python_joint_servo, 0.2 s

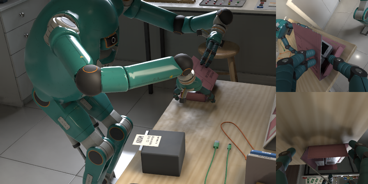R joints 88 65 -57 95 106 -63 -138, 551 -112 26, 0 57 -82, -100 0 0, 119, tips 0 -68 146, 12 67 147, -12 68 147. L joints 72 46 -20 88 102 -88 -23, 532 81 74, -17 -76 -62, -47 62 -63, 26, tips 0 21 145, 12 -23 147, -12 -21 147. Torso joints 351. Base. Camera 915 -1310 725, -39 79 -47, 91 41 -8
right.servo_j([1.532, 1.139, -1.004, 1.652, 1.852, -1.107, -2.415])
right.gripper.move(0.119)
right.move_thumb(0.000, -0.068, 0.146)
right.move_index(0.012, 0.067, 0.147)
right.move_middle(-0.012, 0.068, 0.147)
left.servo_j([1.251, 0.802, -0.354, 1.536, 1.781, -1.543, -0.400])
left.gripper.move(0.026)
left.move_thumb(0.000, 0.021, 0.145)
left.move_index(0.012, -0.023, 0.147)
left.move_middle(-0.012, -0.021, 0.147)
torso.move(0.351)
base.move(0.000, 0.000, 0.000)

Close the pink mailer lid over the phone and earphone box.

right.servo_j([1.531, 1.139, -1.003, 1.651, 1.852, -1.107, -2.416])
right.move_thumb(0.000, -0.069, 0.145)
right.move_middle(-0.012, 0.067, 0.147)
left.servo_j([1.211, 0.818, -0.343, 1.610, 1.740, -1.498, -0.420])
left.gripper.move(0.024)
left.move_index(0.012, -0.019, 0.147)
left.move_middle(-0.012, -0.020, 0.147)
